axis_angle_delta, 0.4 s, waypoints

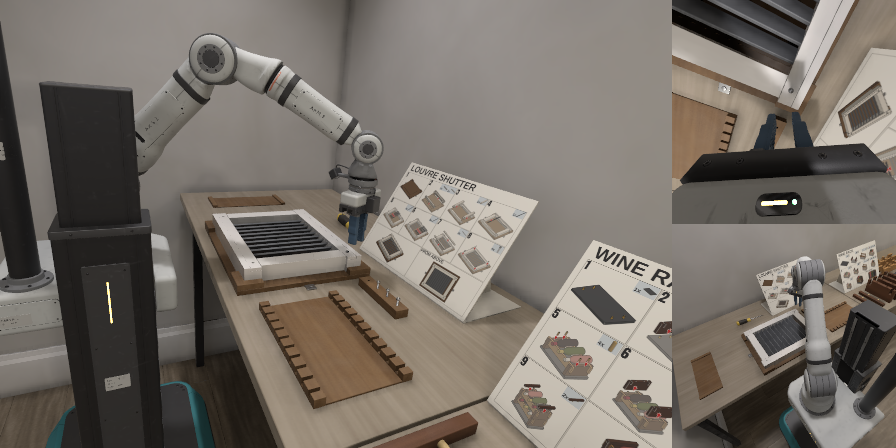R -211 -537 107, 1 0 -100, 46 -89 1, 22. Base. Camera -984 -59 445, 83 -45 -32, -45 -89 9

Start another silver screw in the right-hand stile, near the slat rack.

position: -7.7 -0.7 -1.1; rotation: -0.27 0.50 0.82 0.8
base: 0.0 0.0 0.0
